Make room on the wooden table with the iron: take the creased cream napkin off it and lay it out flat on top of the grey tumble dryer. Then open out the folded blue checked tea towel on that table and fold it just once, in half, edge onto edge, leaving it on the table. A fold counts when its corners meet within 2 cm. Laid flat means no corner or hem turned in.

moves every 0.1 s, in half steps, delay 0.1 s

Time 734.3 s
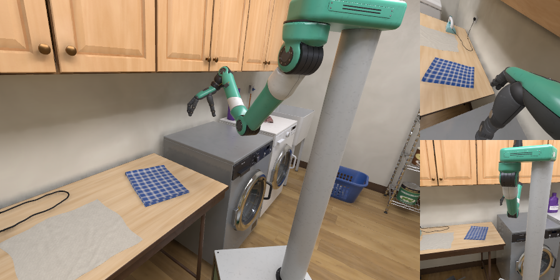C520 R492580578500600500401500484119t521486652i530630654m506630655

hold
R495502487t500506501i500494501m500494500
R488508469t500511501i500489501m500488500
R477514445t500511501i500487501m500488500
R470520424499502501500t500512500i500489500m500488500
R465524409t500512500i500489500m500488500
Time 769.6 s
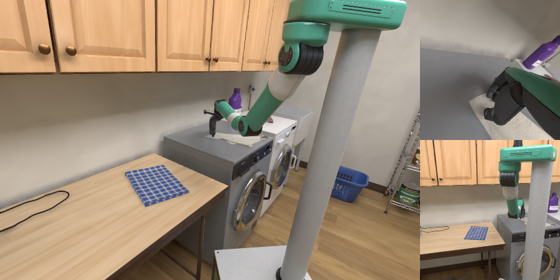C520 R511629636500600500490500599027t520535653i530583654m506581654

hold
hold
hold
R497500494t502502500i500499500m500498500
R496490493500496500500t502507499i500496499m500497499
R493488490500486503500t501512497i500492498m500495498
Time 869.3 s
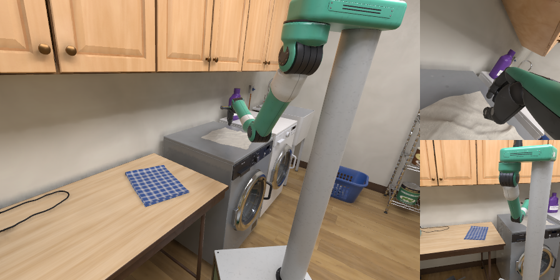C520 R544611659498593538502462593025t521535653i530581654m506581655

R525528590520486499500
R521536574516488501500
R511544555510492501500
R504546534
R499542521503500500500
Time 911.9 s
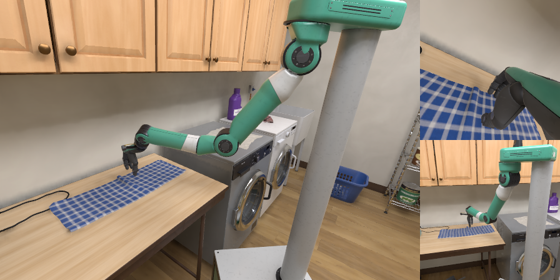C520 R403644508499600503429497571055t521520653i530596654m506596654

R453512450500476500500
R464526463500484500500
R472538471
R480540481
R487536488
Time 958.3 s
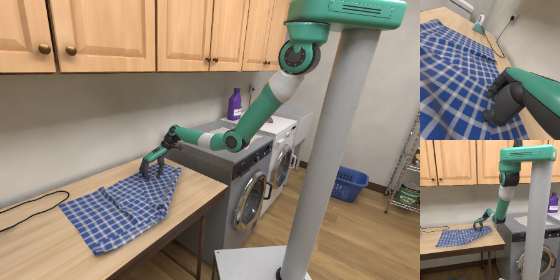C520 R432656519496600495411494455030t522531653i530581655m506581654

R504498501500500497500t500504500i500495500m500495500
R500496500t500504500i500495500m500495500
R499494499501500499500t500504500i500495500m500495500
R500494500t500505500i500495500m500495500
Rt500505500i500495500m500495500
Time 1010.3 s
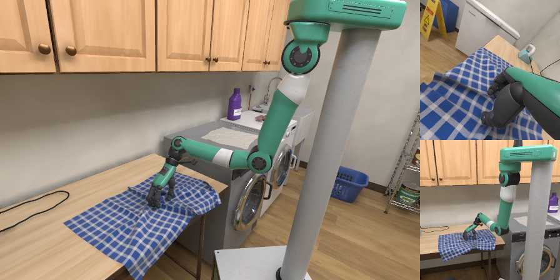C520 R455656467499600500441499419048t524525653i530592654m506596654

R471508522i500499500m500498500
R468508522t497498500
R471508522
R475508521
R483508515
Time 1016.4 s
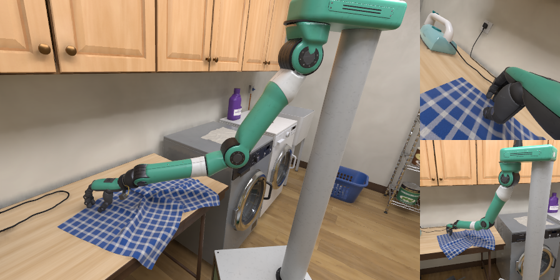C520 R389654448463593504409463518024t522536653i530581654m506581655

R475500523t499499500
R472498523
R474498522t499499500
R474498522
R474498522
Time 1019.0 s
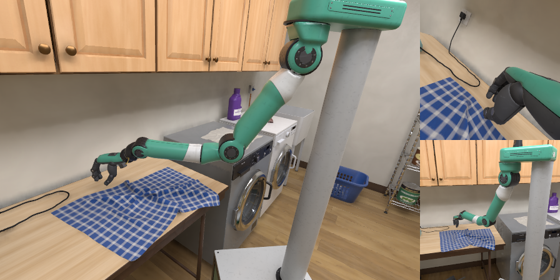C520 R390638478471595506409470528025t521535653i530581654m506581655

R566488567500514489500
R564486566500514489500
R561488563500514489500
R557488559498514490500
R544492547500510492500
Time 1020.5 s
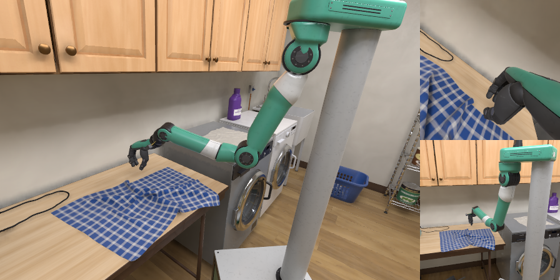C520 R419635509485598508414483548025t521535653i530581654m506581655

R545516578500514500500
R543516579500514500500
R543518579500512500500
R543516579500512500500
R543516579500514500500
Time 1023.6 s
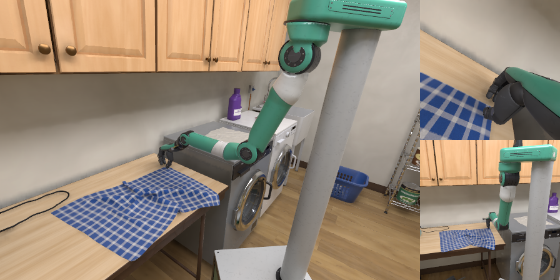C520 R441655557486599509426483565025t522536653i530581654m506581655

R485504533
R485506533
R485506533
R485506533t499500500
R487504534
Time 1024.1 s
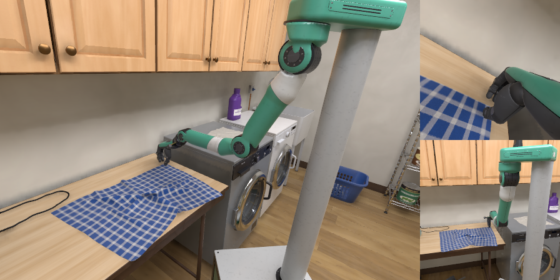C520 R437655566486599509425484565025t522535654i530581654m506581655

R487504534
R485504533
R485504530
R487504529t499500499
R491504521
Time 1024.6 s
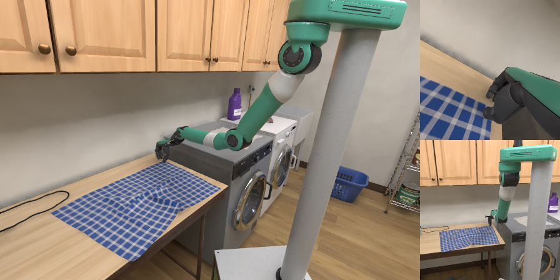C520 R433655575486599509425484565025t522535654i530581654m506581655

R497504511
hold
hold
hold
hold
R501482496t498499501
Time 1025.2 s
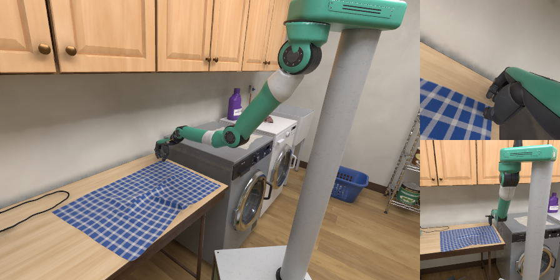C520 R432655577486599509426483565025t522535653i530581654m506581655

R504462490
R504446482t500500501
R503444470500498500500t501501500
R500456453500488500500
R500472436500476497500
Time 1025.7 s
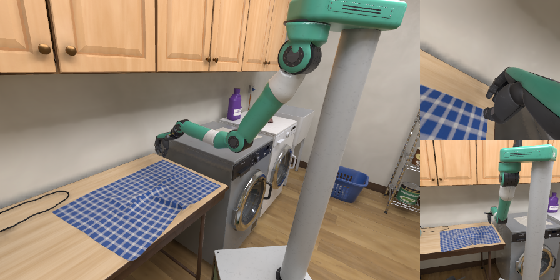C520 R433643570485598509423483562025t521535654i530581654m506581655

R496480419500468497500
R496482408499466499500
R497484404499464499500
R496482402499464499500
R494482404499466499500
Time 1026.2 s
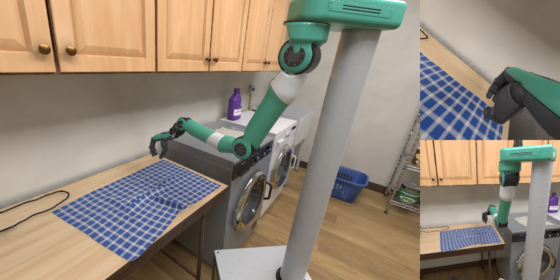C520 R432637545485599506407484534025t521535653i530581654m506581655

R494482401500466497500
R496482402500464497500
R496482402497464497500
R494482401497466497500
R496484402499466499500
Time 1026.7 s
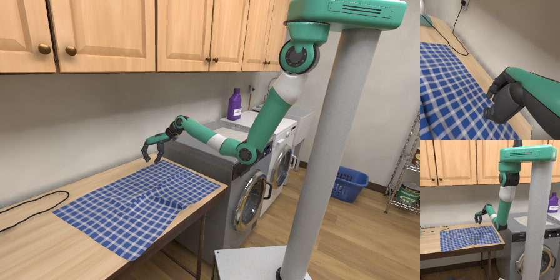C520 R430632518486599502401486503025t521535653i530581654m506581655

R496484405499466499500
R495484412497468497500
R494486431499474499500
R497490453499482499500
R498496476
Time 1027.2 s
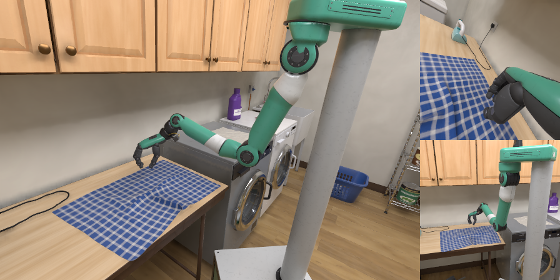C520 R429629497487599498403487478025t521535653i530581654m506581655

hold
hold
R500498500
R501500496500498500500
R501502479500496500500
R502506458500494500500
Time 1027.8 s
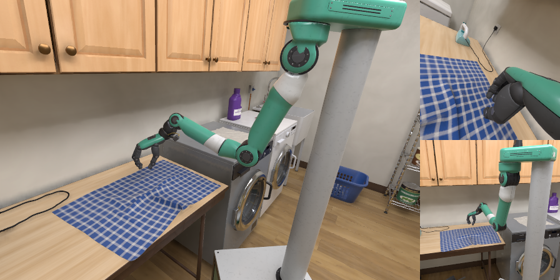C520 R429629495488599497404487476025t521535653i530581654m506581655

R505510433499492501500
R506514415499488501500
R507516405499486501500
R506514404497486500500
R507514402497486500500
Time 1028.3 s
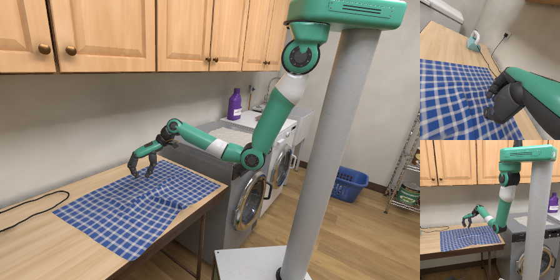C520 R430632473487599496407487466025t521535653i530581654m506581655

R506514401497486503500
R506516401496486502500
R507516402497486500500
R507514402497486500500
R507514402496486502500
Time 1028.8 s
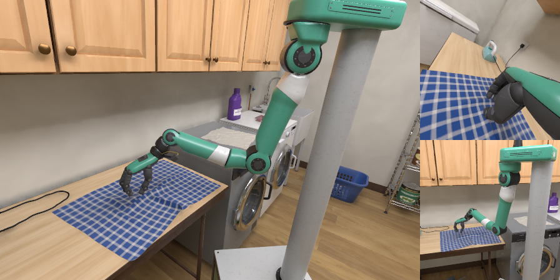C520 R432636446488599493412486454025t521535653i530581654m506581655

R504514402497486503500
R504514402497488503500
R504514402496488502500
R506514404497486500500
R507516405497484500500
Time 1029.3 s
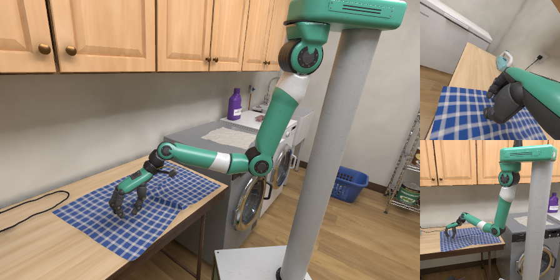C520 R433640418488599489419484444025t521535653i530581654m506581655

R506522409496486502500
R504534426
R503544448
R502542466
R501534479
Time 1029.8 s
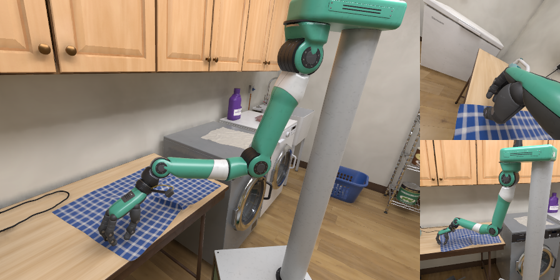C520 R434649397488599487423483438025t521535653i530581654m506581655

R500528492
R499520499
R500510500
hold
hold
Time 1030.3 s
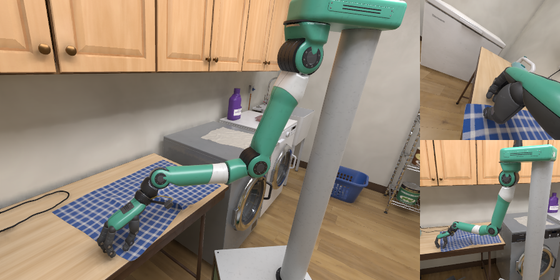C520 R434655395488598487423482438025t521535653i530581654m506581655

hold
R499502501
hold
R500502500
R500504500t500499500
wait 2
R494504497
R486506492
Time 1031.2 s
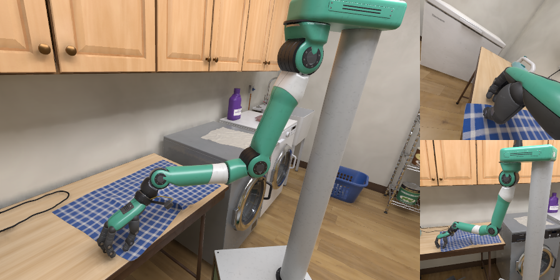C520 R433655395488598487423482438025t522536653i530581654m506581655

R477506489
R474506487t500499500
R474504487
R473504488
R473504488
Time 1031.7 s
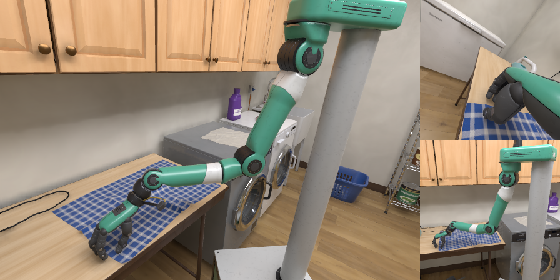C520 R427655392488598487423483438026t522535653i530581654m506581655

R474504487
R476504488
R474504489
R480504492
Rt499500500
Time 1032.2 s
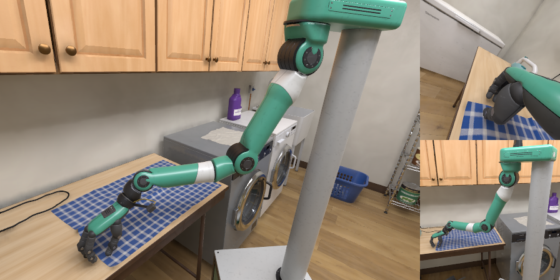C520 R420655389488598487423483438026t522535653i530581654m506581655

hold
Rt499501500
hold
R501494501
R502474504
R500452511
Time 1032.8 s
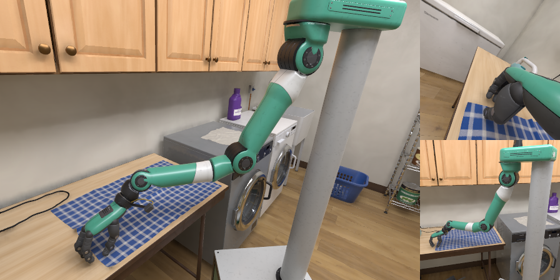C520 R419653389488598487423482438025t521535653i530581654m506581655

R498440520t501500500
R497442535501506499500
R497456552503520497500
R495466567503530494500
R492468578503534494500
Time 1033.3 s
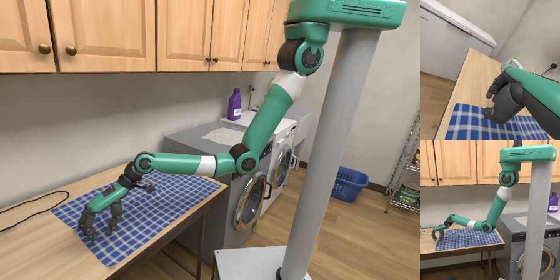C520 R419639401488599489416485449025t522535653i530581654m506581655

R491468588504534496500
R493468589504534496500
R490466589504534496500
R491466591504534496500
R493468587504534496500
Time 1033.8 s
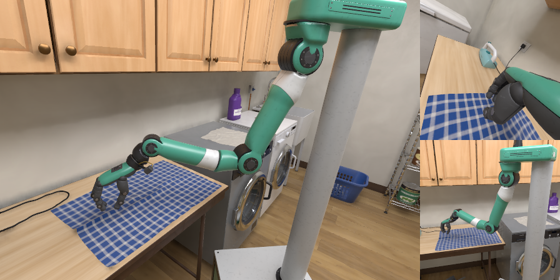C520 R417630426490599495403489478025t522536653i530581654m506581655

R492470584504534496500
R492474572504528496500
R493480554504520496500
R497488533503512497500
R499494513503506500500
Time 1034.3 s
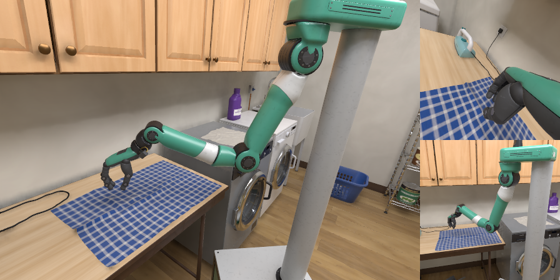C520 R416624444493600499400493501025t522536653i530581654m506581655

hold
hold
hold
R489504514499504499500t500496500i500503500m500503500
R480510533499512499500
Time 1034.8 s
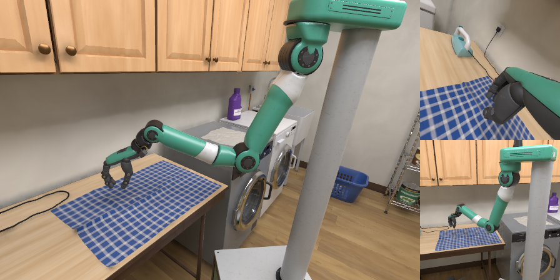C520 R415624445493600500400493503026t522535653i530581654m506582655

R469516553499520499500
R461520568500524497500
R453522576498526496500
R450522579499530499500
R451524581499530499500
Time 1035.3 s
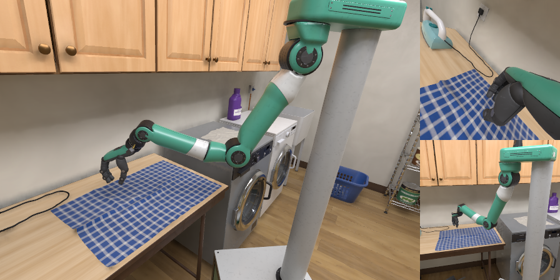C520 R404630464496600499404496526032t521532653i530584654m506584655

R451524581500530497500
R451524581500530497500
R455524576499528499500
R462526566500526500500
R468528558501522499500
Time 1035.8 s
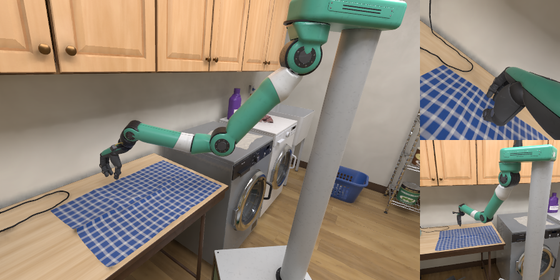C520 R392637485499600498414500551032t521532653i530584654m506584655

R472536550501512499500
R476542546501504501500
R483538536
R488528524
R495514511
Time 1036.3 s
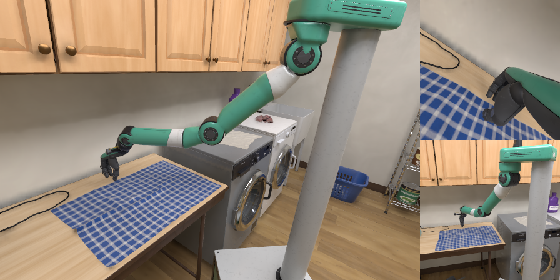C520 R386647496500600498417501556032t521532653i530584654m506584655

R500506503
hold
hold
R500514500499498499500
R500528500
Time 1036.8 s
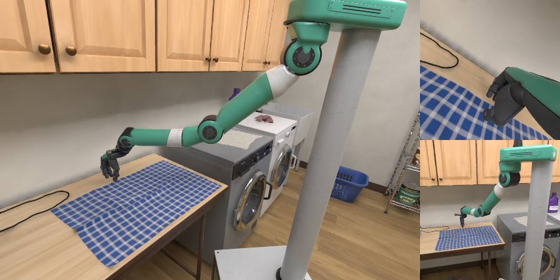C520 R386649497500600498417501555032t521532653i530584654m506584655

R500530500500498497500
R501528499
R500524500
R500518500
R501510499
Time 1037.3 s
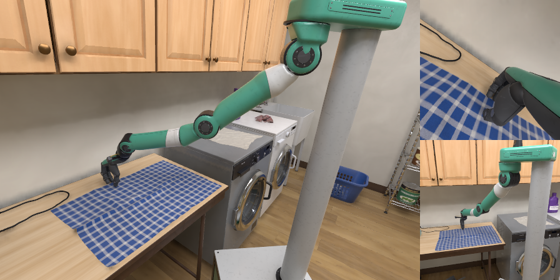C520 R387656497501600498416502555032t521532653i530584654m506584655

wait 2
Ri500501501m500501500
Rt500504500i500499500m500497500
Rt500505500i500496500m500495500
Rt500505500i500495500m500495500
Rt500504500m500495500
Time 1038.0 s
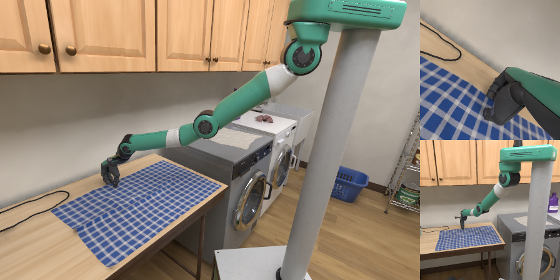C520 R387656497501600498416501555025t522535653i530582654m506580655

Rt500504500i500496500m500495500
Ri500495500m500495500
Rt500504500i500495500m500495500
Rt500504500i500495500m500495500
Rt500504500i500495500m500495500
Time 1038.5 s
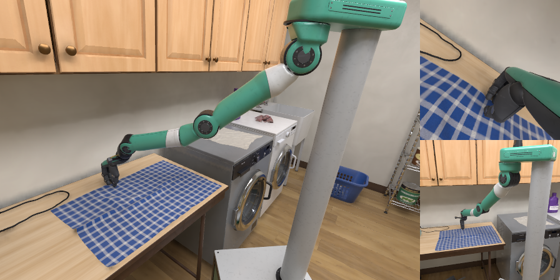C520 R386656497501600498416501555013t522541653i530575655m506573655

Rt500504500i500495500m500495500
Rt500504500i500495500m500495500
R500504500t499504500i500495500m500495500
Rt499504500i500495500m500494500
R503504500t500504500i500495500m500494500
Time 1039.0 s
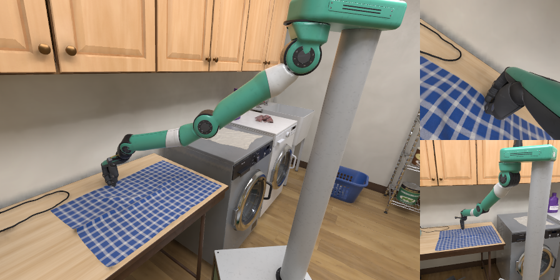C520 R386656497500600498416501555000t521547653i530567655m506566655

Rt500505500i500494500
R503506500t500505500
Rt500506500
R503508500t500504499i500496499
Rt502515495i499489496m500495498
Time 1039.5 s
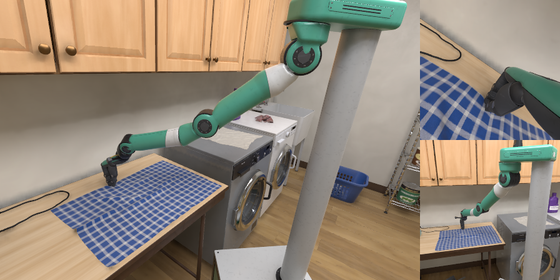C520 R386656497501600498416502555000t521549655i530563655m506561655

Rt503527488i498481492m501492495
R503506500t505535484i498476489m501489494
R503504500
Ri494481491
R503504500i497479490
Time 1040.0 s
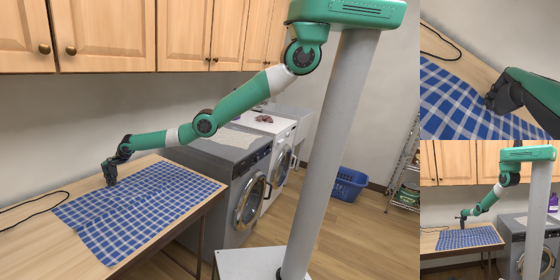C520 R386657496501600498416502555000t519553653i531560654m505558654

R503506500
hold
hold
R503508500
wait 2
R503498500t507530486i499479490m501492495
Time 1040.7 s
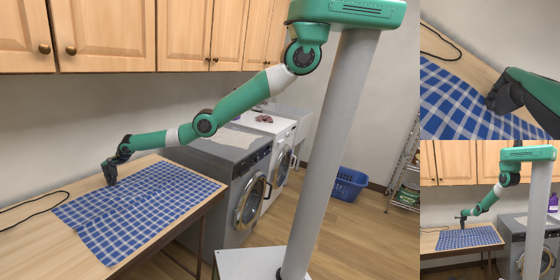C520 R386657496501600498416502555000t518553653i530560654m505558654

R504490501t505519492i499489495m501500498
R504482498501500501500t504495499i500510501m500513500
R506482497t504484500i500520500m500524502
R511490494503498503500t503481501i500515499m500517501
R511492494503498506500t501481502i500516500m501515501
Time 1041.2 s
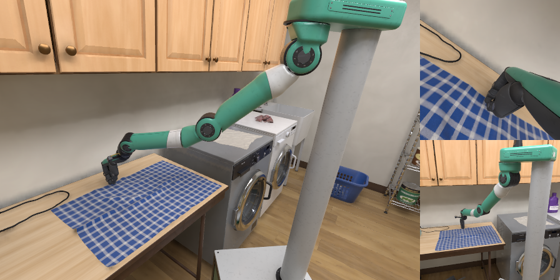C520 R387653496500600499416500555008t521546652i529573655m505575654

R513494493502500504500
R511496494502500504500
R507498496
hold
hold
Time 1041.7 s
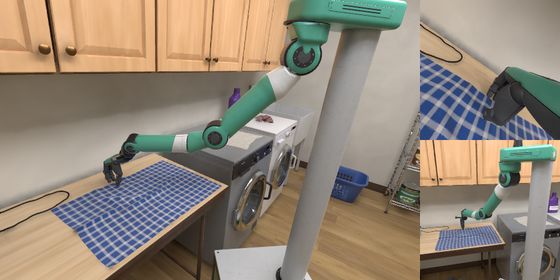C520 R390652495496600501416496554033t521531653i530585655m506585655

hold
R499512501500500497500
R497524503498500496500
R497522503
R499516501
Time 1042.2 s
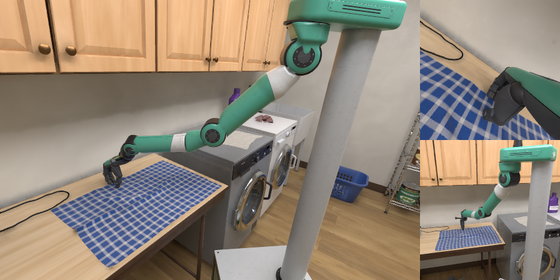C520 R390656495498600500416499554033t521531653i530585655m506585655

hold
hold
Rt501501500
Rt501506500i500496500m500496500
Rt501507500i500494500m500495500
Rm500495500
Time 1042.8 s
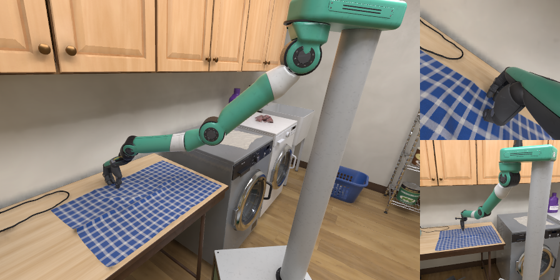C520 R389656495499600500416499554029t521533654i529582655m506582655

Rt500506500i500494500m500495500
Rt500506500i500494500m500495500
R503506500t500506500i500494500m500495500
Rt500507500i500494500m500494500
Rt500508499i500494500m500495500
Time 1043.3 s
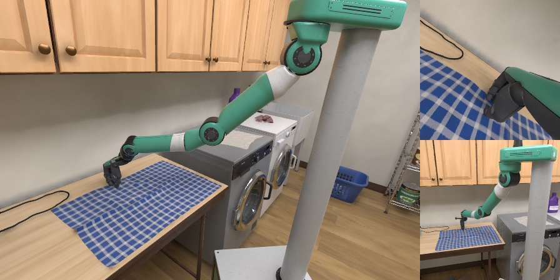C520 R389656495499600500416499554015t521538654i529573655m506575655

Rt500508499i500493500m500494500
R501506501t500504499i500492499m500494499
Ri500491499m500494499
Ri500491498m500494499
Ri500496498m500495500
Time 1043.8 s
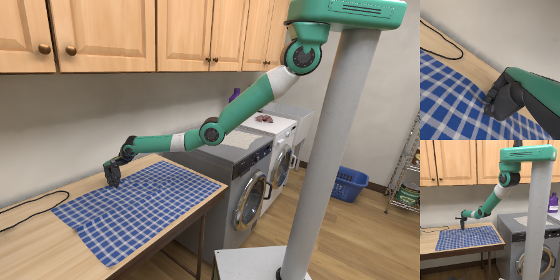C520 R389656495498600500416499554006t521541654i530567656m506566654

R503504500m500495500
R503504500t500503499i500499499m500498500
Rt501514496i500491497m500498498
Rt503526491i499483494m501495496
R500504500t504532487i499480491m501492495
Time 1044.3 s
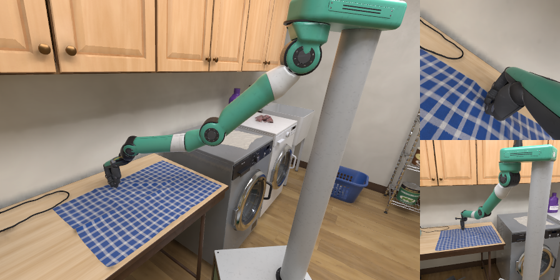C520 R390657495498600500416499554000t521548652i530560653m506562653

Ri499481491
Rm500494497
R501504501i499480490
hold
Rt506527488i499479490
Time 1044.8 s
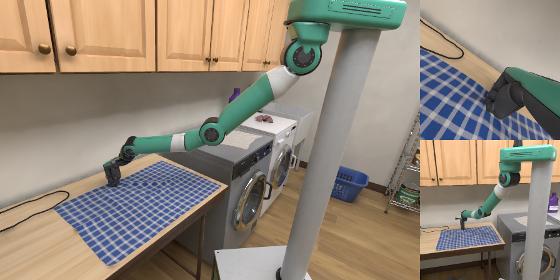C520 R390657495498600500416499554000t520551651i531560654m506558651

Ri497480491m501495498
hold
hold
Rt505528488i497480490m500494497
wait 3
R503494500
